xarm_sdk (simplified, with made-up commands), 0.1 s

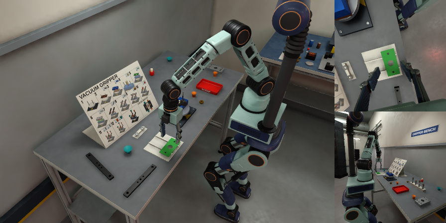R 295 428 939, 0 -1 -100, -100 0 0, 72. Base. Camera -167 1172 1857, 41 -63 -65, -84 -54 0
arm.set_servo_cartesian([295.0, 428.2, 939.3, -179.9, -0.5, -90.0])
arm.set_gripper_position(441)
base.move(0.0, 0.0, 0.0)

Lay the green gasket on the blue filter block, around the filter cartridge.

arm.set_servo_cartesian([293.7, 430.0, 915.3, -179.7, 0.0, -89.9])
